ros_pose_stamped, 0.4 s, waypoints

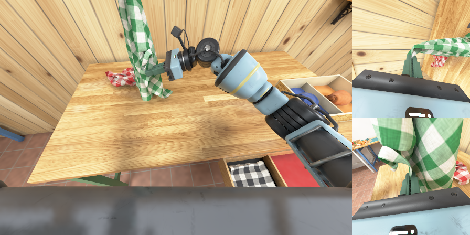R 585 99 992, 1 95 -31, 100 -1 0, 2. L 613 152 1293, 87 0 -50, -50 0 -87, 2. Base. Head 0 55. Camera 203 0 1248, 57 0 -82, 0 -100 0
right_pose: {position: {x: 0.5845, y: 0.0995, z: 0.9916}, orientation: {x: -0.575, y: -0.571, z: -0.416, w: 0.413}}
right_gripper: {position: 0.0019}
left_pose: {position: {x: 0.6126, y: 0.1517, z: 1.2926}, orientation: {x: -0.612, y: 0.613, z: -0.354, w: 0.352}}
left_gripper: {position: 0.0019}
base: {forward: 0.0000, left: 0.0000, turn_left: 0.000}
head: {pan: 0.001, tilt: 0.960}

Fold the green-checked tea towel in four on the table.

right_pose: {position: {x: 0.5844, y: 0.0995, z: 0.9916}, orientation: {x: -0.575, y: -0.571, z: -0.416, w: 0.412}}
right_gripper: {position: 0.0017}
left_pose: {position: {x: 0.6125, y: 0.1517, z: 1.2928}, orientation: {x: -0.612, y: 0.613, z: -0.354, w: 0.353}}
left_gripper: {position: 0.0000}
base: {forward: 0.0001, left: -0.0001, turn_left: 0.000}
